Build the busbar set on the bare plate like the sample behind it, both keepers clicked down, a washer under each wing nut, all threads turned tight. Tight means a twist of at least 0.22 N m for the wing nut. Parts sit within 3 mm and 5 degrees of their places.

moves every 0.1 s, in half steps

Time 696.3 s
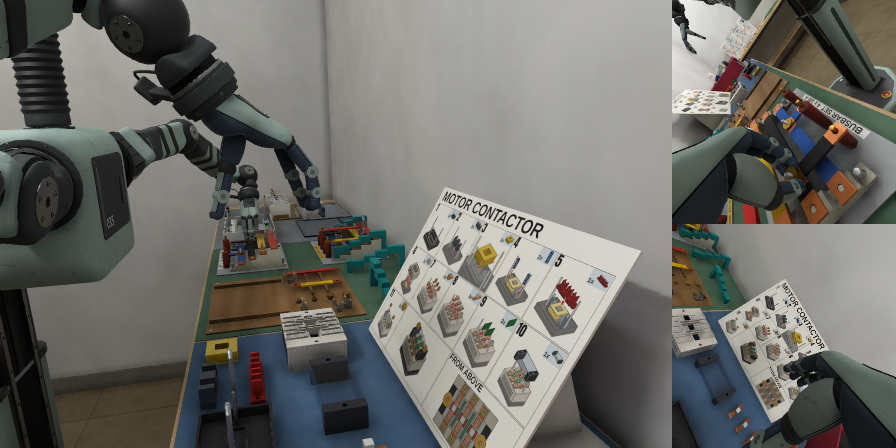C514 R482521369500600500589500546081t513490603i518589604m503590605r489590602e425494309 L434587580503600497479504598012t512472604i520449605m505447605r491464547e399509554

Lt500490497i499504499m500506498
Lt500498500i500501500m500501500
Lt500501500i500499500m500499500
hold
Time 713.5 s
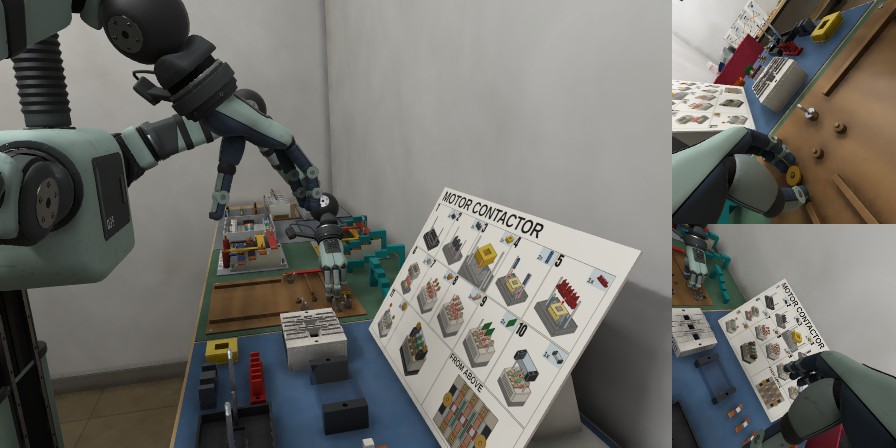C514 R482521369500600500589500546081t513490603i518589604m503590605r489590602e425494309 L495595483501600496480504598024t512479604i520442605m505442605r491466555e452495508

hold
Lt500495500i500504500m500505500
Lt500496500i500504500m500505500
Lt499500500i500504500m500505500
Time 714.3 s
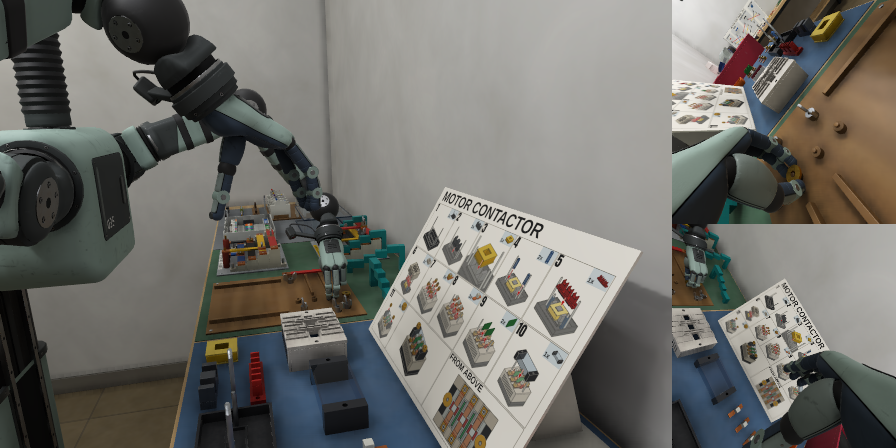C514 R482521369500600500589500546081t513490603i518589604m503590605r489590602e425494309 L495595483501600497480504598012t512472604i520447605m505449605r491466554e452494508

hold
Lt502487496r500500498
Lr500500498
Lr500500498
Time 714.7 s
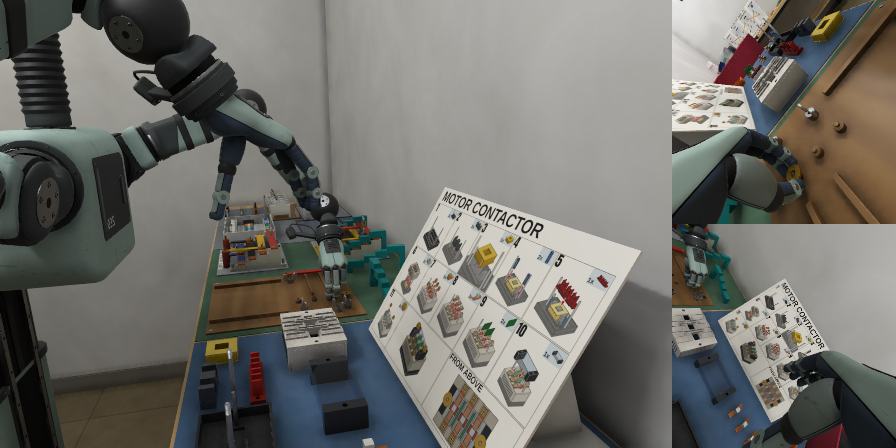C514 R482521369500600500589500546081t513490603i518589604m503590605r489590602e425494309 L495595483501600497480504598012t513472604i519447605m505449605r491466551e452494508

Lr500500498
L497494501
L494474504r500499498
L487454514
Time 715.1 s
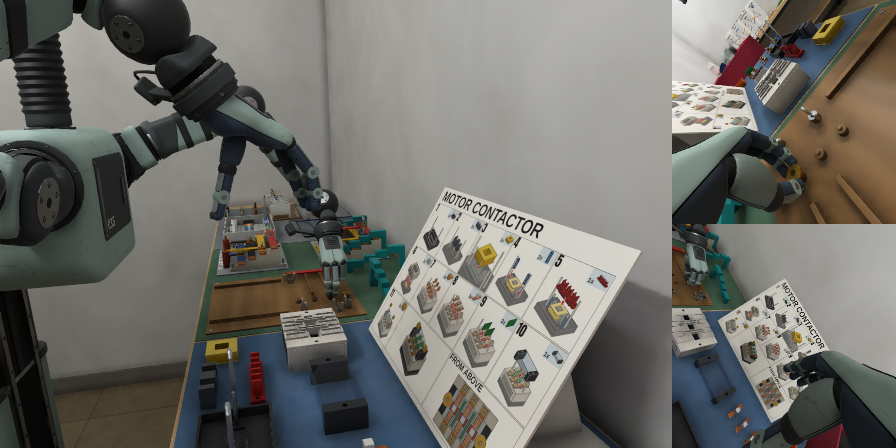C514 R482522369500600500589500546081t513490603i518589604m503590605r489590602e425494309 L495592484501600496480504598012t513472604i519447605m505449604r491466549e451493508

L470446539
L451450565i499508497r500499498
L438464584
L435476591
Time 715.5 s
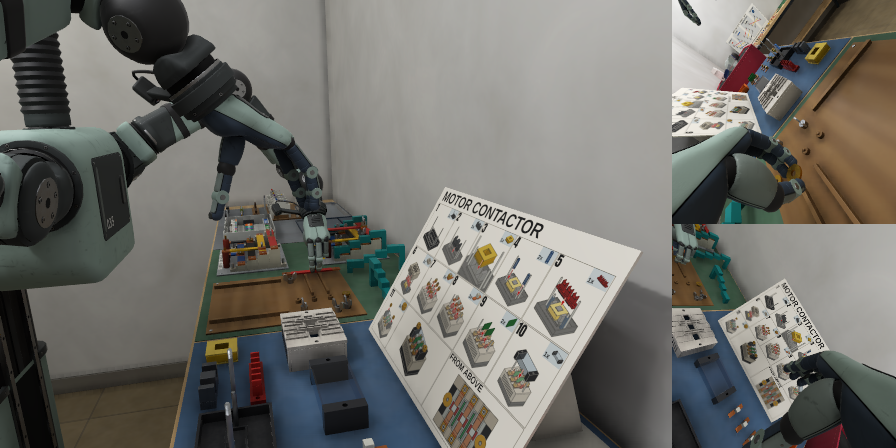C514 R482521369500600500589500546081t513490603i518589604m503590605r489590602e425494309 L484583498501600496479504598012t513472604i520447605m505449604r491464547e444483513

L434484593
L435486591
L432486592
L433484590
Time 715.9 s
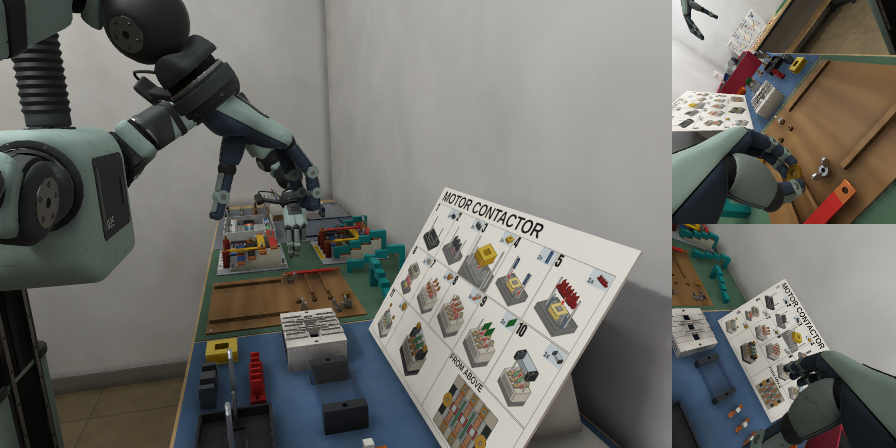C514 R482521369500600500589500546081t513490603i518589604m503590605r489590602e425494309 L471580517501600496479504598012t513472604i520447605m505449604r491464547e435480522

L432484592
L433484590
L434486588
L436488585501500503500
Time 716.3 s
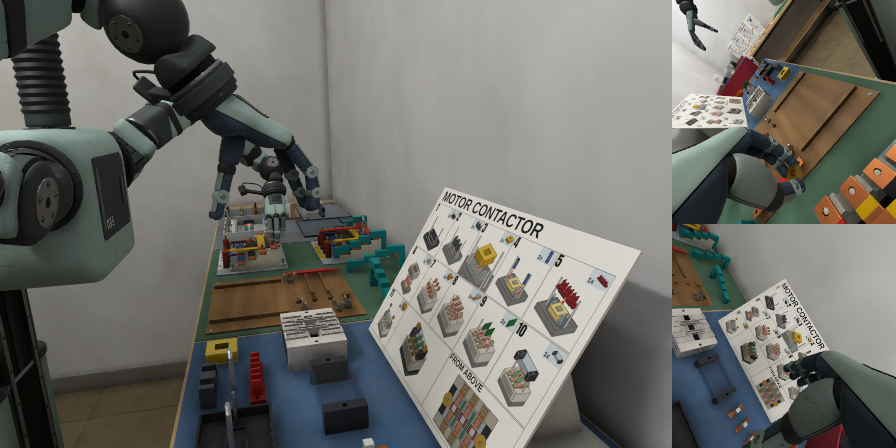C514 R482521369500600500589500546081t513490603i518589604m503590605r489590602e425494309 L457576536501600496479504598012t513472604i520447605m505449604r491464547e425480531

L443492577
L452500564
L466512544
L480518524
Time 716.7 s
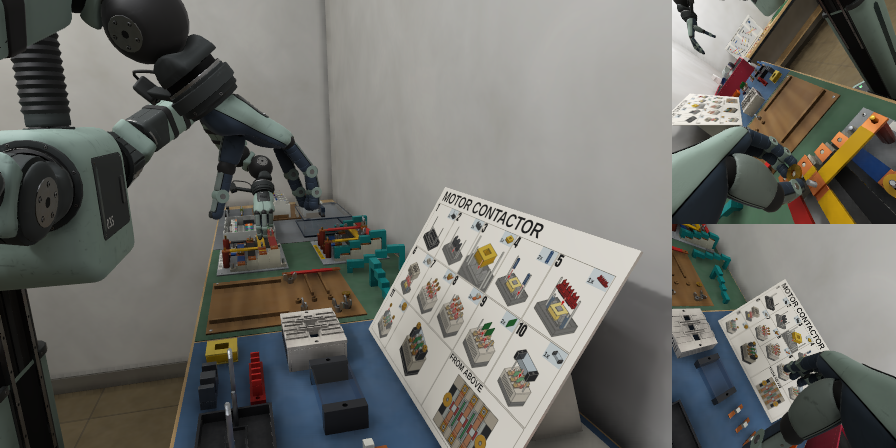C514 R482521369500600500589500546081t513490603i518589604m503590605r489590602e425494309 L449578548500600496479504598012t513472604i520447605m505449604r491464547e418484538

L490514511
hold
hold
hold
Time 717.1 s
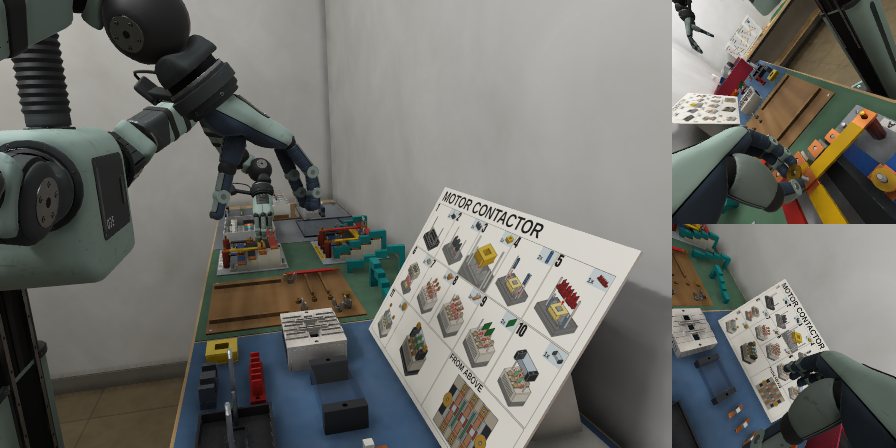C514 R482521369500600500589500546081t513490603i518589604m503590605r489590602e425494309 L448579549500600496479504598012t513472604i520447605m505449604r491464547e418486540

hold
hold
L500498496
hold
hold
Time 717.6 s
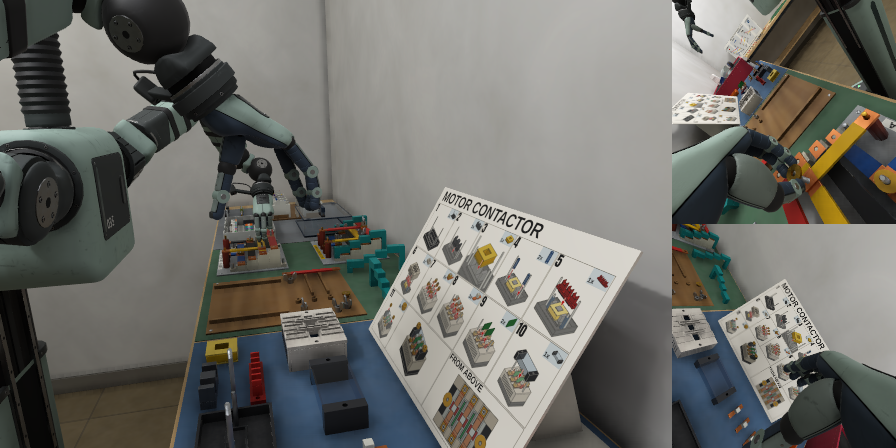C514 R482521369500600500589500546081t513490603i518589604m503590605r489590602e425494309 L448579549500600496479504598012t513472604i520447605m505449604r491464547e418485539

hold
L500506500498500504500
L503512504499500506500
L503508504500500504500
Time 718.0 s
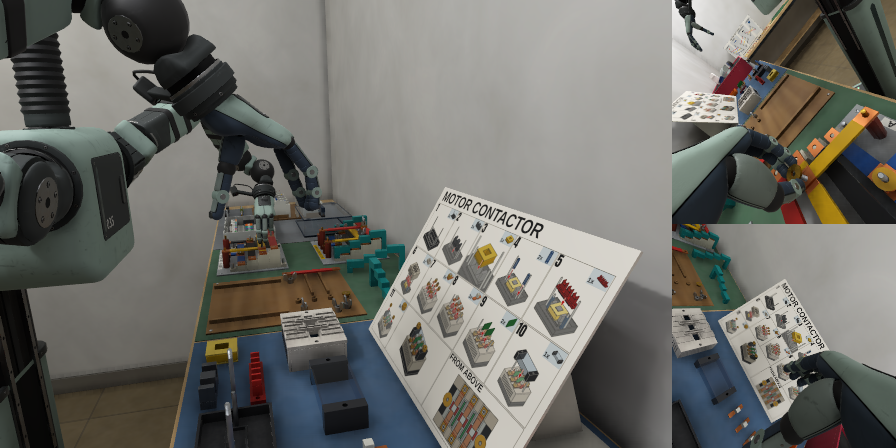C514 R482521369500600500589500546081t513490603i518589604m503590605r489590602e425494309 L449581549497600495479504598012t513472604i520447605m505449604r491464547e419487540

L500502500
hold
hold
L496500498499500502500
L498500499496500505500
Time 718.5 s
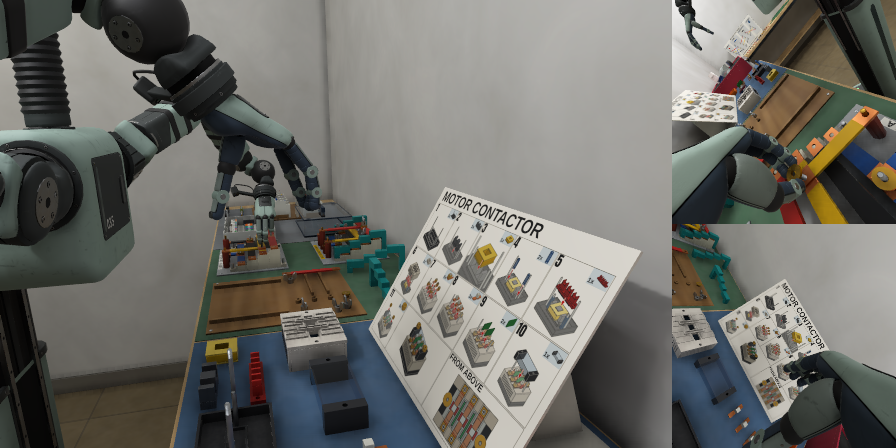C514 R482521369500600500589500546081t513490603i518589604m503590605r489590602e425494309 L449581549497600495479504598012t513472604i520447605m505449604r491464547e419488540

hold
hold
hold
hold
L498498499501500498500
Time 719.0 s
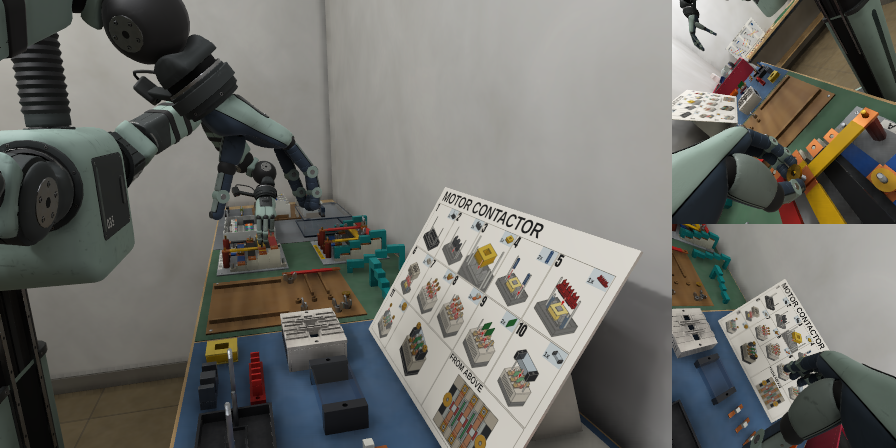C514 R482521369500600500589500546081t513490603i518589604m503590605r489590602e425494309 L449581549495600493479505598012t513472604i520447605m505449604r491464547e418489541

L498500499
L498500499501500498500
L498500499501500498500
L498500499
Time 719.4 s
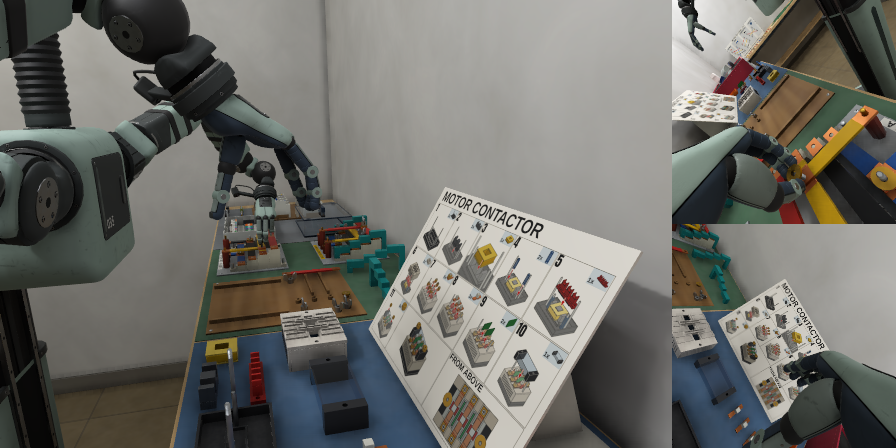C514 R482521369500600500589500546081t513490603i518589604m503590605r489590602e425494309 L449581549496600494479505598012t513472604i520447605m505449604r491464547e419489541

hold
L496502498
Lm499504499r500499500
L498498499
hold
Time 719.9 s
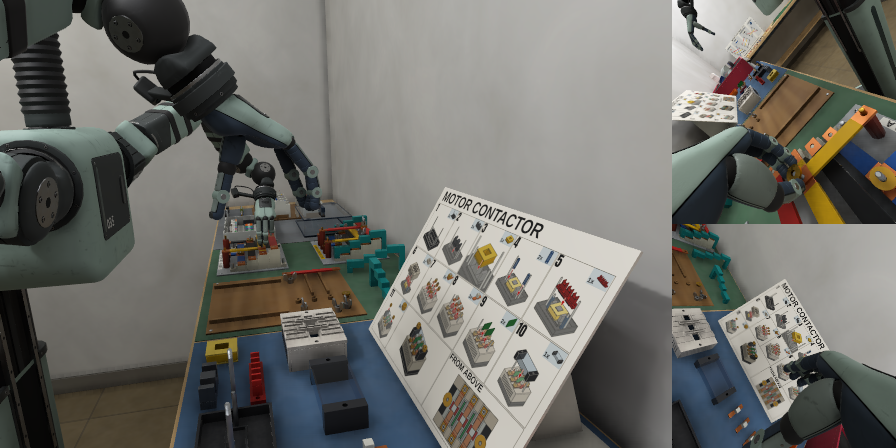C514 R482521369500600500589500546081t513490603i518589604m503590605r489590602e425494309 L449582549496600494479505598012t513472604i520447605m505449605r491464547e419489541

hold
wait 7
L499500497
L499502497
hold
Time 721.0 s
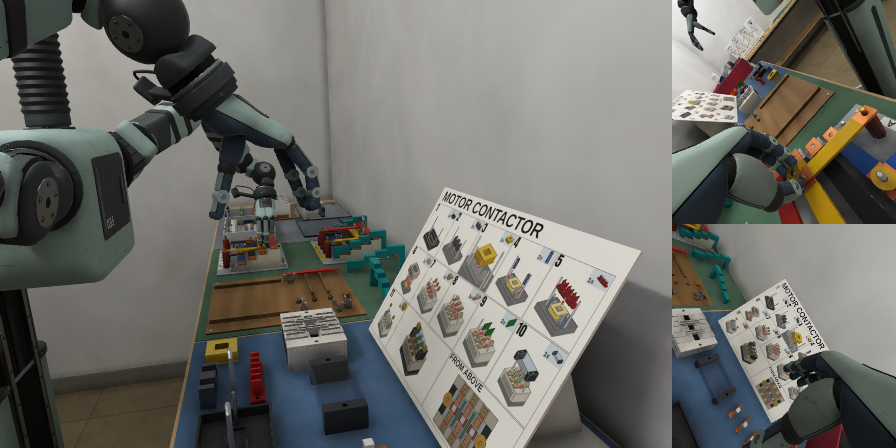C514 R482521369500600500589500546081t513490603i518589604m503590605r489590602e425494309 L449582549496600494479505598012t513472604i520447605m504449605r491463547e419489541

L498498499
hold
hold
hold
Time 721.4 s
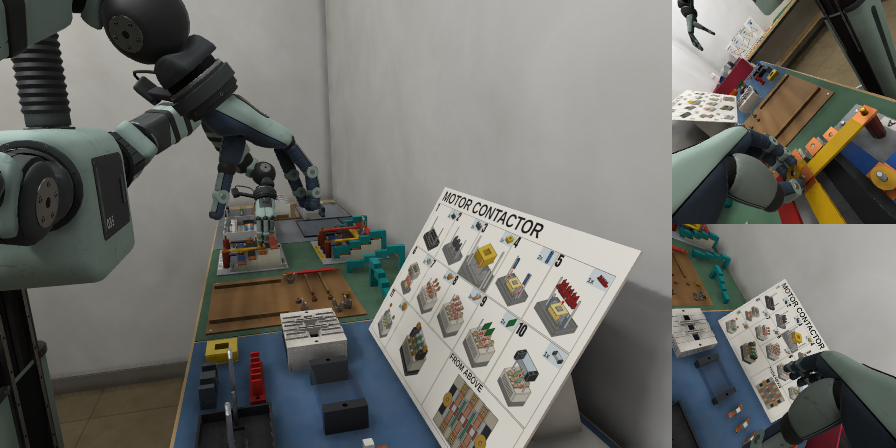C514 R482521369500600500589500546081t513490603i518589604m503590605r489590602e425494309 L449582549496600494479505598012t513472604i520447605m504449605r491463547e419489541

hold
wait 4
L496500498
hold
L498500499
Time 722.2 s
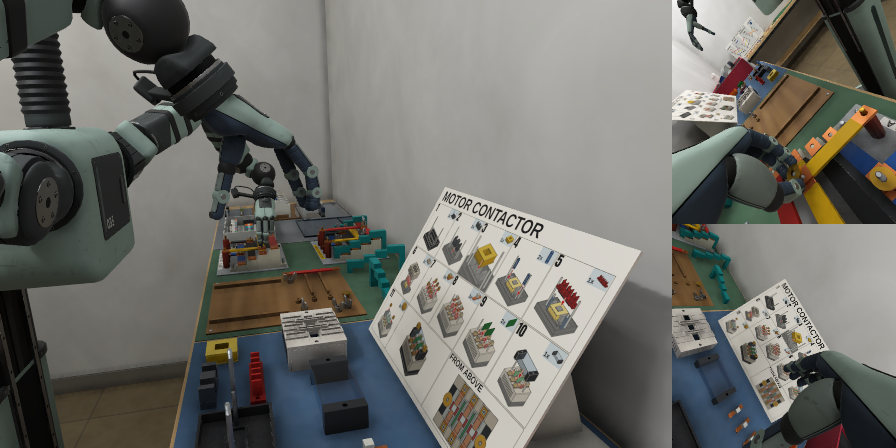C514 R482521369500600500589500546081t513490603i518589604m503590605r489590602e425494309 L449582549496600494479505598012t513472604i520447605m504449605r491463547e419489541

L498502499
L498506499t500487496
L498508499
L498510499
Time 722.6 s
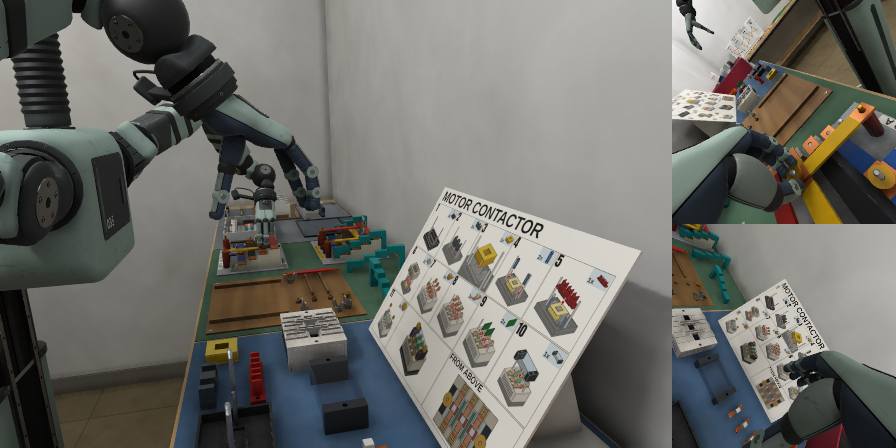C514 R482521369500600500589500546081t513490603i518589604m503590605r489590602e425494309 L449583549496600494479505598011t512472604i520447605m504449605r491463547e419490541

L498510499
L498498499
hold
Lt504488496i499508497
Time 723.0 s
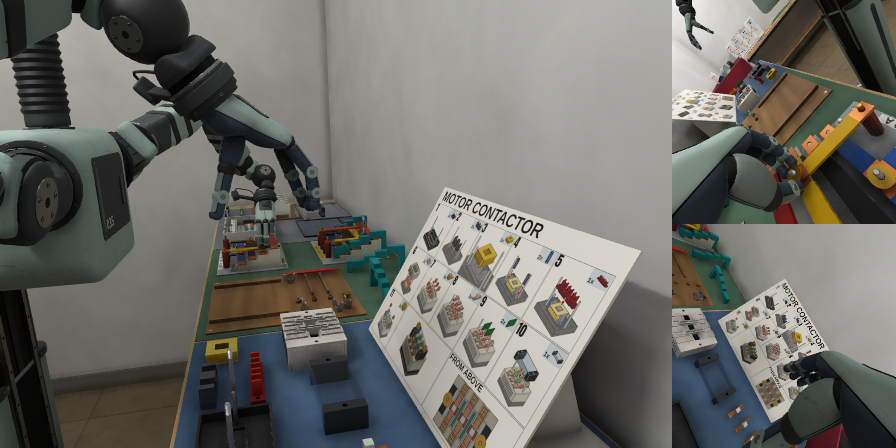C514 R482521369500600500589500546081t513490603i518589604m503590605r489590602e425494309 L449584549496600494479505598011t511471604i520447605m504449605r491463547e419490541

hold
hold
hold
hold
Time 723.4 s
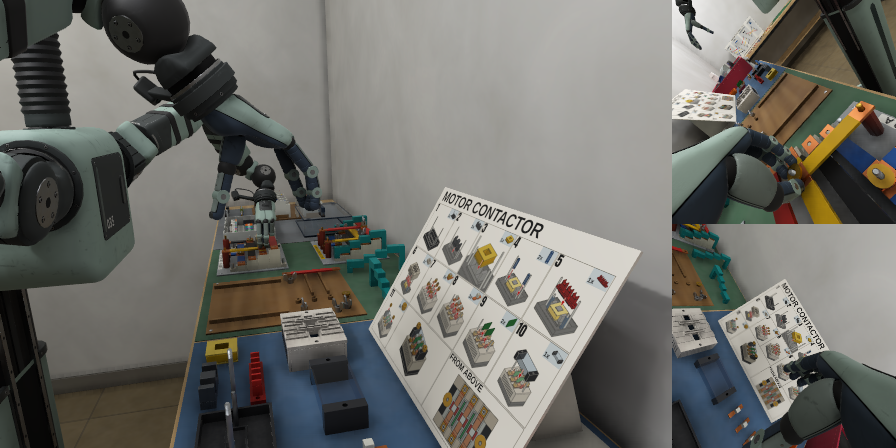C514 R482521369500600500589500546081t513490603i518589604m503590605r489590602e425494309 L449584549496600494479505598011t512472604i520447605m504450605r491463547e419490541

L498502499
L498504499
L498498499
hold
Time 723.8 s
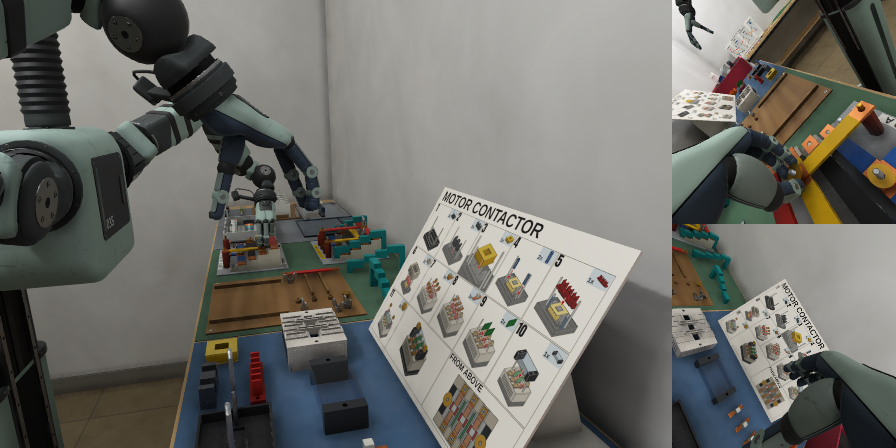C514 R482521369500600500589500546081t513490603i518589604m503590605r489590602e425494309 L449584549496600494479505598011t512472604i520447605m504450605r491463547e419490541

hold
hold
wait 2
Lt502490497i499508498m500502499
Lt501496499i499503499m500501500
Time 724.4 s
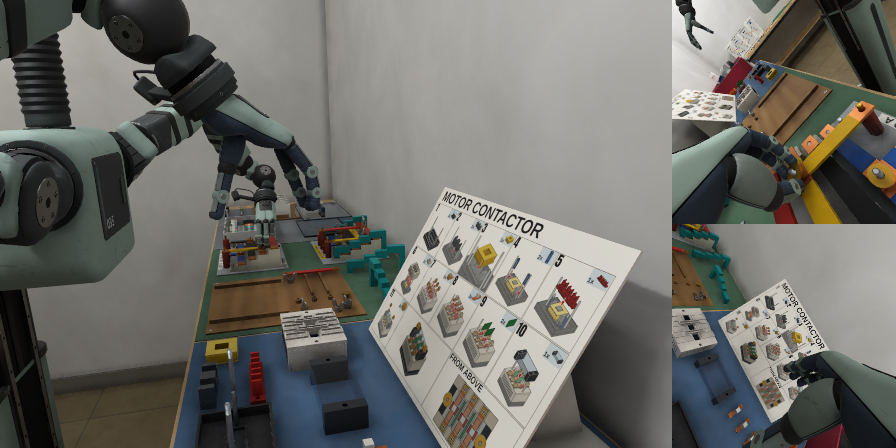C514 R482521369500600500589500546081t513490603i518589604m503590605r489590602e425494309 L449584549496600494479505598011t512472604i520446605m504450605r491463547e419490541

Lt500501500i500499500m500499500
hold
Li500499500m500499500
Lt500501500i500499500m500499500
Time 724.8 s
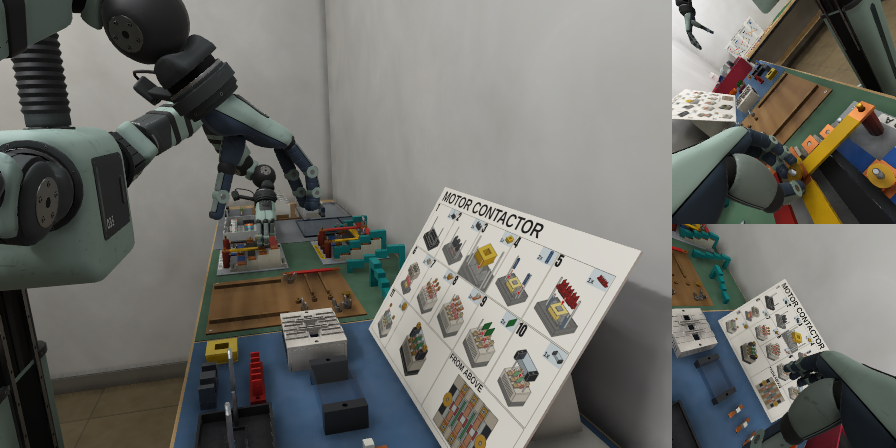C514 R482521369500600500589500546081t513490603i518589604m503590605r489590602e425494309 L449584549496600494479505598014t512474604i520445605m504449605r491463547e419490541

Lt500502500i500498500m500497500
Lt500503500i500497500m500496500
Li500498500
Lt500503500m500497500r500501504
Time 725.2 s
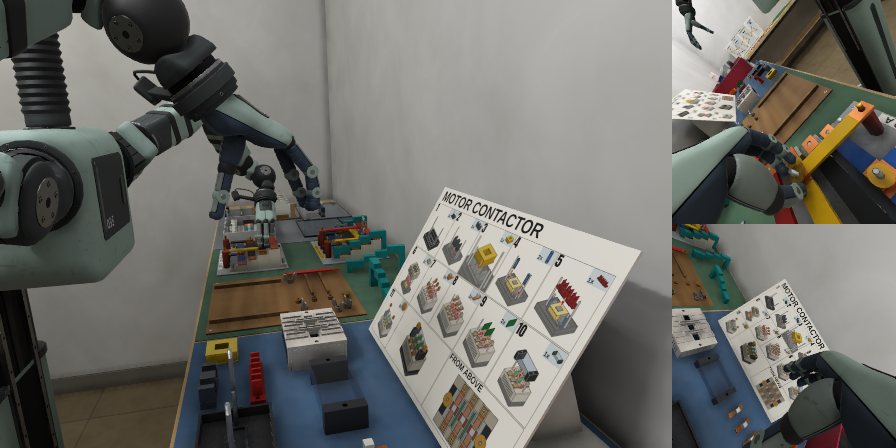C514 R482521369500600500589500546081t513490603i518589604m503590605r489590602e425494309 L449584549496600494479505598020t512476604i520442605m504445605r491463547e419490541

Lm501498500r500503505
L503482495i500501500r500502505
L510462487501500498500t501501500r500501505
L538458467m500499500
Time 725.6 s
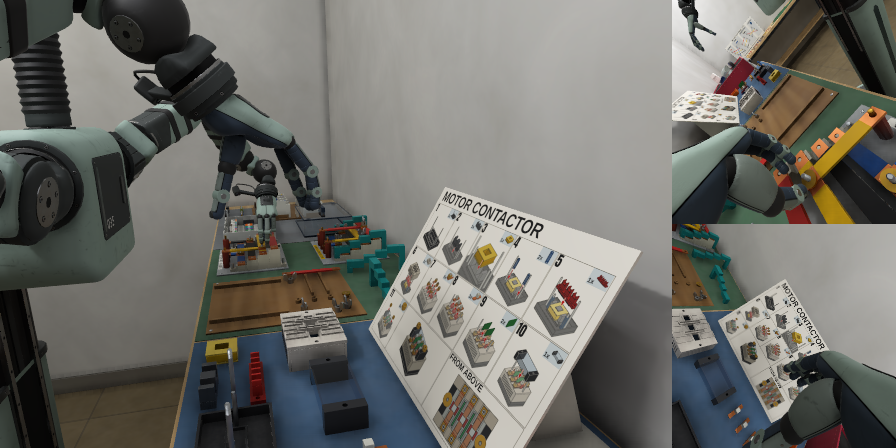C514 R482521369500600500589500546081t513490603i518589604m503590605r489590602e425494309 L451579548497600494479505598022t512478604i520443605m505444605r491466553e419487540

L563472446501500498500r500500503
L583486433499500497500
L587496428500500496500
L586506430
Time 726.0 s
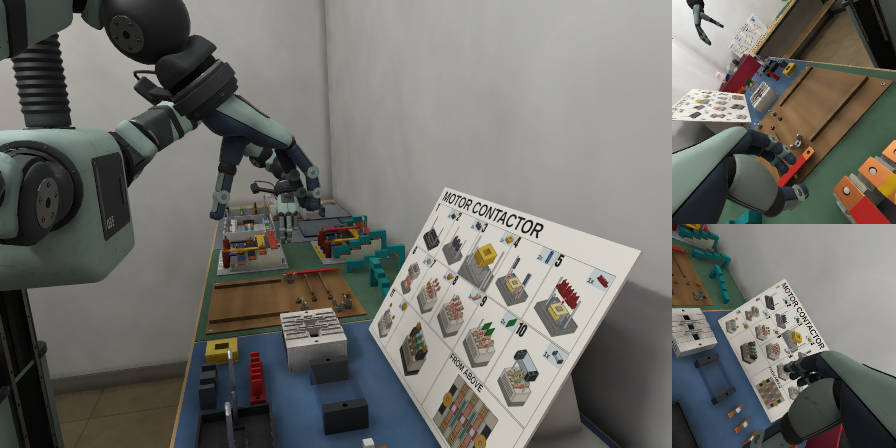C514 R482521369500600500589500546081t513490603i518589604m503590605r489590602e425494309 L466576535498600495479505598023t513478604i520443605m505443605r491466555e426485534

L581516432502500496500
L564532444
L548544459500500496500
L526546477
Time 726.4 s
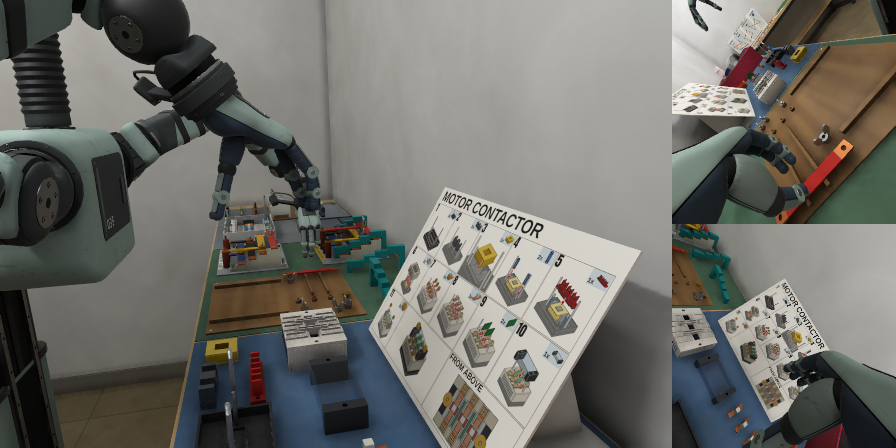C514 R482522369500600500589500546081t513490603i518589604m503590605r489590602e425494309 L482584523500600495480505598023t513478604i520443605m505443605r491466555e435490529

L511540490
L502524496
L498508499
hold
hold
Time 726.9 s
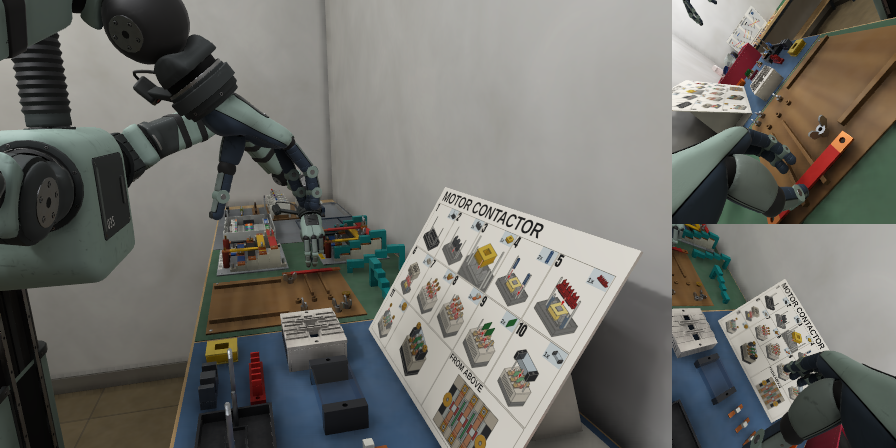C514 R482521369500600500589500546081t513490603i518589604m503590605r489590602e425494309 L483589522501600495480505598023t513478604i520443605m505443605r491466555e438494529

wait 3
L497498501
hold
hold
L500514500
L500526500
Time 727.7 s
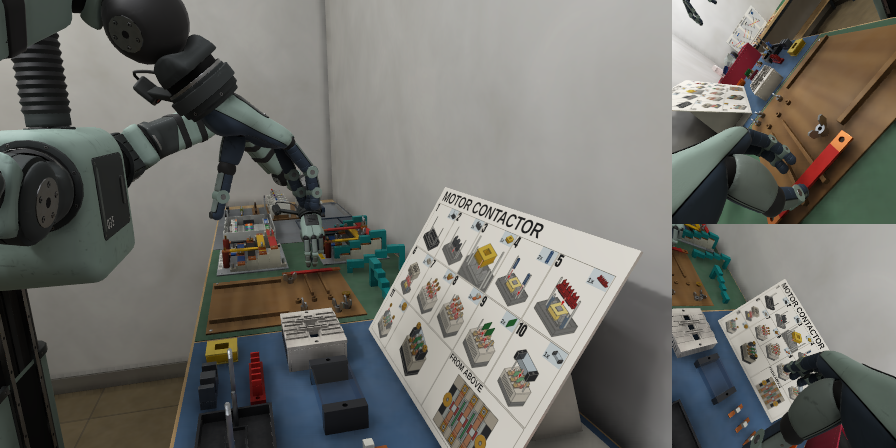C514 R482521369500600500589500546081t513490603i518589604m503590605r489590602e425494309 L483590522501600495480505598023t513478604i520443605m505443605r491466555e438495529

L500528500
L500522500
L498512499
hold
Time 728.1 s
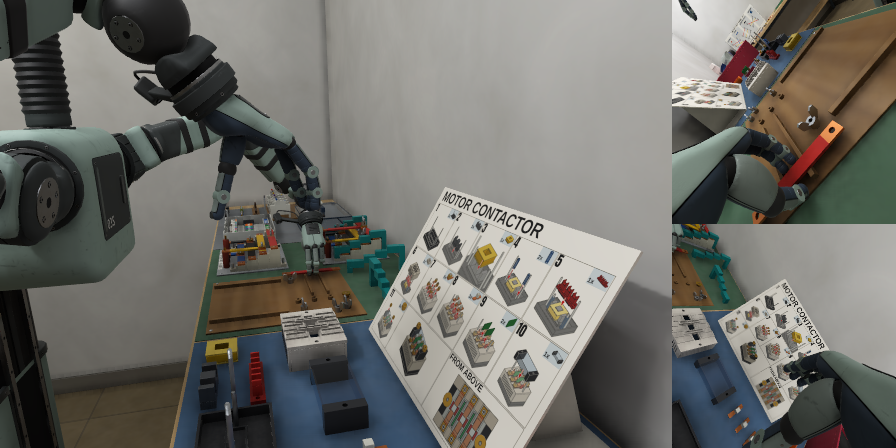C514 R482521369500600500589500546081t513490603i518589604m503590605r489590602e425494309 L483595522501600495479505598023t513478604i520443605m505443605r491466555e439499530

hold
Lt500499500m500501500
L497500501t500496500i500503500m500504500
hold
Lt500496500i500503500m500504500
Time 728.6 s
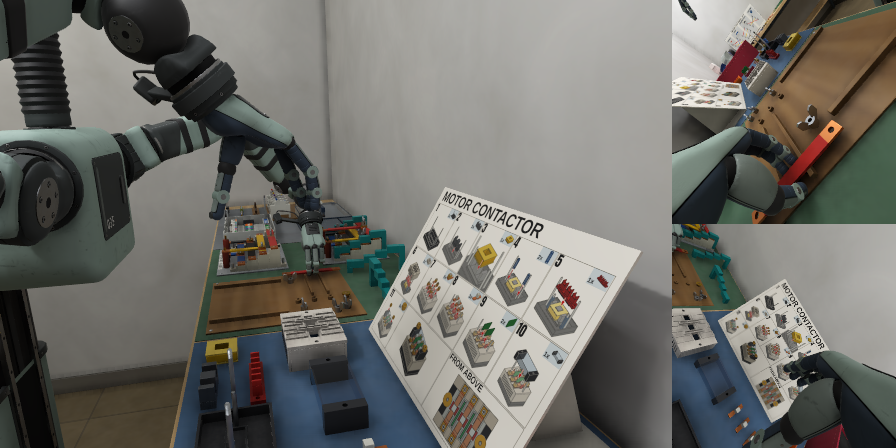C514 R482521369500600500589500546081t513490603i518589604m503590605r489590602e425494309 L483595522501600495479505598018t513475604i520445605m505446605r491466555e439499530

L498498499t500497500i500504500m500504500
Lt500497500m500504500
Lt500501500i500504500m500499500
Lt500498499i499500500m500501499
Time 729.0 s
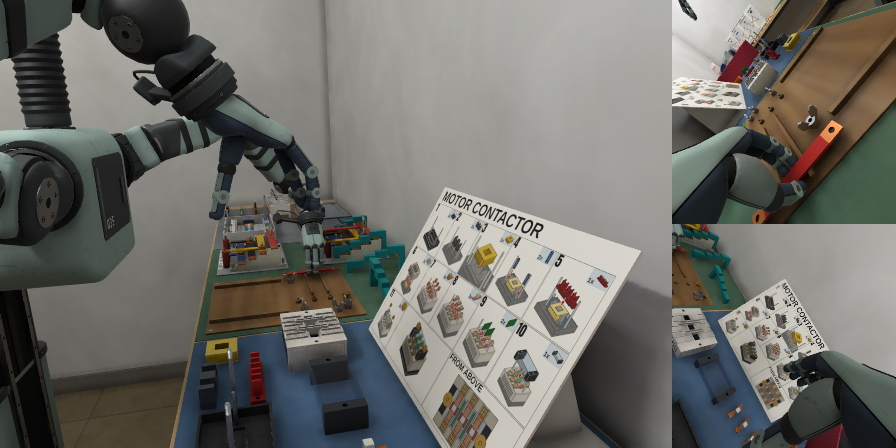C514 R482521369500600500589500546081t513490603i518589604m503590605r489590602e425494309 L483595522501600495479505598015t513475605i521448605m505448605r491466555e439499530

Lt500492498i499502500m500503499r500500499
Lt501486496i499504499m500506498r500500497
L497494501t501486496i499505498m500506498
L495476502t501487496i499507497m500507497
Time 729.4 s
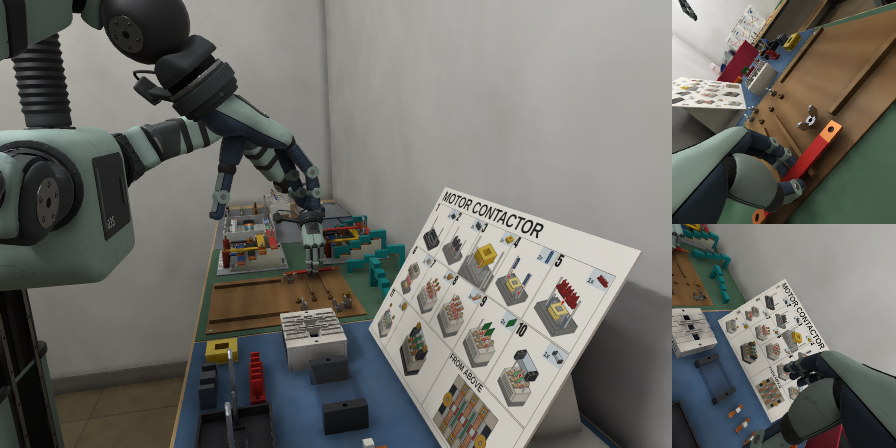C514 R482521369500600500589500546081t513490603i518589604m503590605r489590602e425494309 L483594522501600495479505598012t513472604i520448605m505448605r491466553e439499530

L489452508r500500498
L470438526r500500498
L446438548t501487496r500500498
L430450564
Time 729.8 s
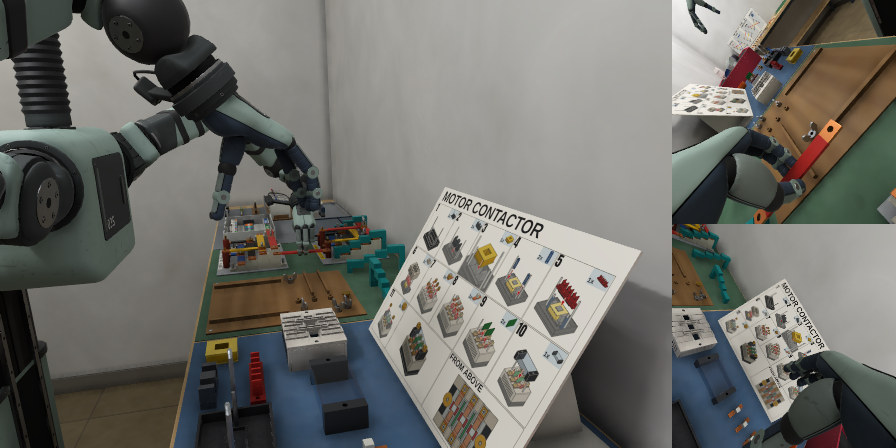C514 R482521369500600500589500546081t513490603i518589604m503590605r489590602e425494309 L475582530501600495479505598012t513473604i520449605m506449605r491466551e433490531

L421466573i499506499r500499498
L420476575
L420480575
L419482577502500501500i499506498m499507497r500499498
